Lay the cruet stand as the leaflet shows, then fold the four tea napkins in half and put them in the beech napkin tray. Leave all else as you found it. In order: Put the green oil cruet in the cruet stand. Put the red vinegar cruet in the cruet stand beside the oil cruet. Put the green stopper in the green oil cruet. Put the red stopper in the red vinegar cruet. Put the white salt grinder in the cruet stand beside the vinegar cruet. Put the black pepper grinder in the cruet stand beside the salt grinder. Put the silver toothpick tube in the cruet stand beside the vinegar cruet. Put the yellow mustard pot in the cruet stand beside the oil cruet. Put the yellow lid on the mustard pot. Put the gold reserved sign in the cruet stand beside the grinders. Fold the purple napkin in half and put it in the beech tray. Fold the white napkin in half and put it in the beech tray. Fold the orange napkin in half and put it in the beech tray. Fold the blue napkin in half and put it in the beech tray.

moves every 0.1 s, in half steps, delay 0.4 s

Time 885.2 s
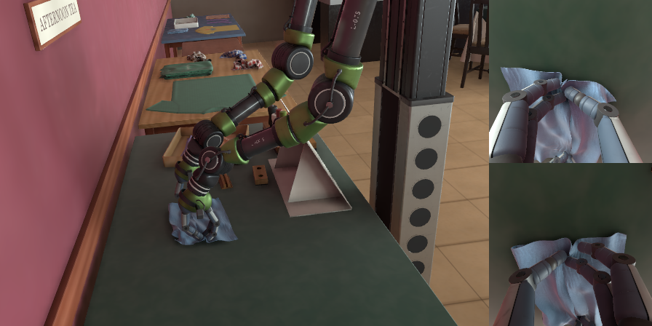C525 R448680569501600500599499517005t500486643i512519645m488497645e533579600 L457680522501600501401501483001t500500643i512477646m488487646e546580506

Rt500503499i500498500
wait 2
Rt500501500i500501500m500504500 Lt500502500m500503499
Rt500493501i500505501m500515501 Lt500515502i500499500m500495500
Rt500488502i500508501m500527502 Lt500524502i500498501m500489500
Rt500488502i500508502m500525502 Lt500523502m500487501
Rt500490502i500507501m500520501 L502500499t500517501i500497501m500488501
Rt500492501i500506501m500514500 Lt500512501i500497501m500492501
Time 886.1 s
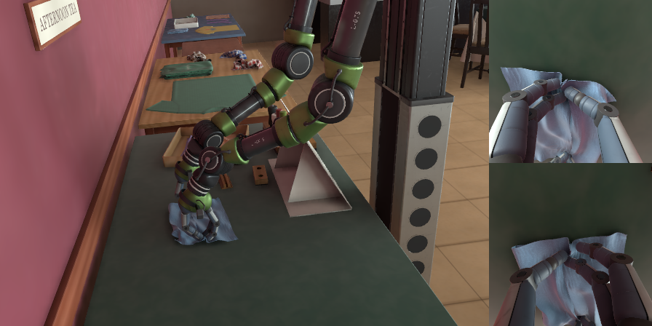C525 R448680569501600500599499517003t500487643i512517645m488497645e533579600 L457680522501600501401501483001t500500643i512477646m488487646e546580506

Rt500493501m500511501 Lt500509500i500497501m500493500
Rt500494501m500509501 Li500497501
Rt500497501m500506501 Lt500503500i500498501m500497500
Rt500504499i500497499m500498500 Lt500492499i500504499m500506499
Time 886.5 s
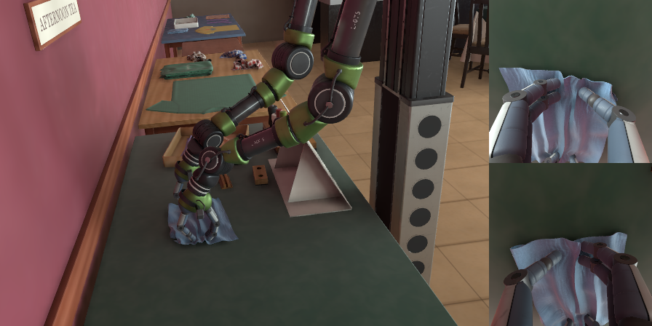C525 R448680569501600500599499517028t500477645i512523646m488520646e533579600 L457680522501600501401501483029t500523645i512477646m488477646e546580506

Rt500510497i500492498m500493499 Lt500484497i500509498m500513498
Rt500516495i500487497m500488498 Lt500478494i500514496m500517496
Rt500513496 Lt500485495
Rt500505499i500494499m500494499 Lt500494499i500507499m500506499
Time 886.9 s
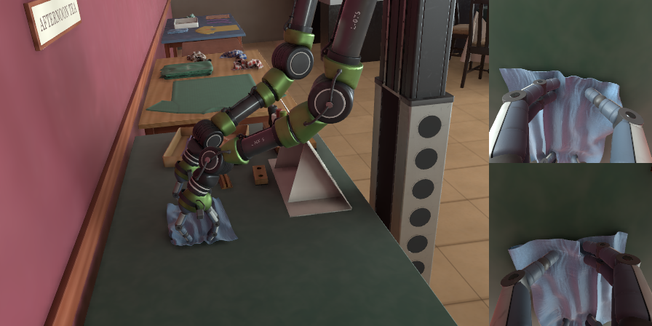C525 R448680569501600500599499517037t500473645i512527647m488527646e533579600 L457680522501600501401501483040t500531645i512476646m488471646e546580506

Rt500488504i500508502m500506502 Lt500502502i500501501m500501501
Rm500509503 Lt500505503i500498502m500498502
Rt500489503m500508502 Lt500504503i500498502m500498502
Rt500493502i500505501m500506501 Lt500504503i500498502m500498502
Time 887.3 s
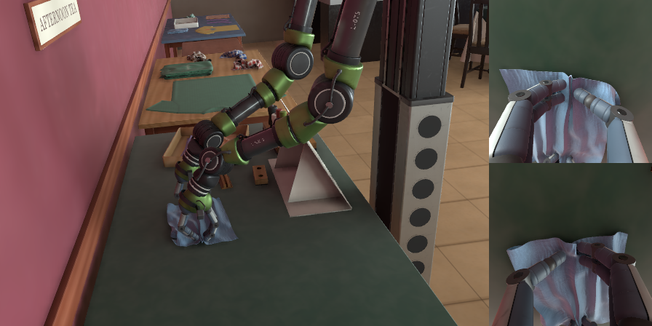C525 R448681569501600500599499517012t500487641i512516644m488517644e533580600 L457681522501600501401501483005t500510640i512489643m488487643e546580506

Rt500494502m500505501 Li500498501m500498501
Li500499501m500499501
Rt500494501
Rt500494501
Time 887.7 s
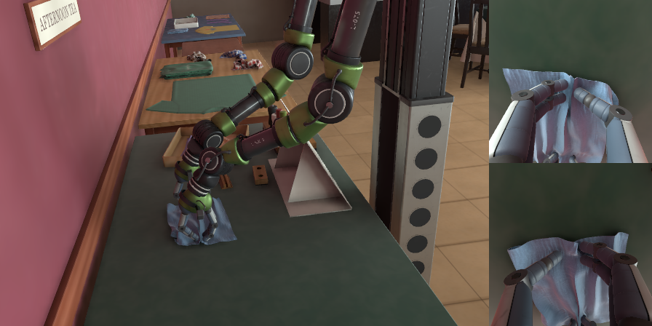C525 R448680569501600500599499517028t500478644i512523646m488522646e533579600 L457680522501600501401501483010t500514643i512488645m488486645e546580506

Rt500493501m500503500
hold
Lt500502501
hold
Rt500495501m500502501
